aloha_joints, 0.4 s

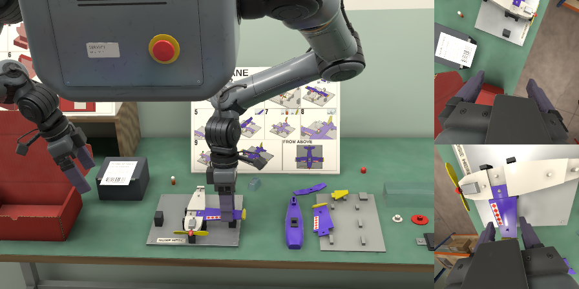R joints 47 23 -101 90 -67 -29 63, 253 -100 849, -20 -2 -98, 98 1 -20, 55. L joints -28 50 -8 131 -70 -36 30, 206 225 982, 6 -34 -94, -99 -17 0, 94. Torso joints 628. Base. Camera -936 -234 1737, 86 11 -50, 9 -99 -5
[-0.481, 0.867, -0.136, 2.292, -1.226, -0.633, 0.527, 1.00, 0.829, 0.410, -1.761, 1.571, -1.168, -0.507, 1.106, 0.58, 0.628, 0.000, 0.000, 0.000]

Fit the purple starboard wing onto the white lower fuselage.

[-0.480, 0.868, -0.136, 2.295, -1.228, -0.633, 0.532, 1.00, 0.863, 0.533, -1.714, 1.735, -1.203, -0.522, 1.317, 0.63, 0.627, 0.000, 0.000, 0.000]
